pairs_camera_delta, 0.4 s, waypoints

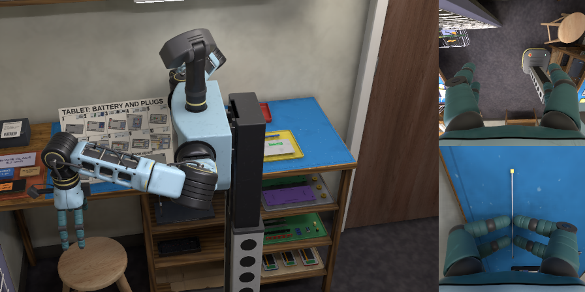R -175 -130 2511, -1 81 59, 18 58 -80, 3, tips 19 -10 109, 19 10 109, -19 10 109, -19 -10 109. L -349 191 1333, -1 81 59, -13 -58 80, 112, tips 19 66 131, 19 -66 131, -19 -66 131, -19 66 131. Base. Camera 2227, 1 -81 -59

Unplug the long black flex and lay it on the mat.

R: position x=-141 y=+24 z=-55 grip=-1 thumb thumb_x=+0 thumb_y=+0 thumb_z=+0 index index_x=+0 index_y=+0 index_z=+0 middle middle_x=+0 middle_y=+0 middle_z=+0 ring ring_x=+0 ring_y=+0 ring_z=+0 | L: position x=+0 y=+0 z=+0
